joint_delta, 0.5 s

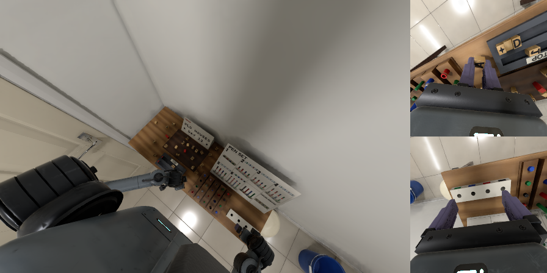R joints -46 -6 2 125 13 -78 -18, 160 -259 139, 0 0 -100, 0 100 0, 94. L joints -31 28 -30 109 -17 -68 18, 151 179 61, 0 -1 -100, 62 79 -1, 21. Torso joints 664. Base. Head 37 69. Camera 205 34 971, 29 22 -93, 60 -80 0

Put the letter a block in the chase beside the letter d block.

R500501499500501500501500 L351261810555464517701491 B500500500 E500500
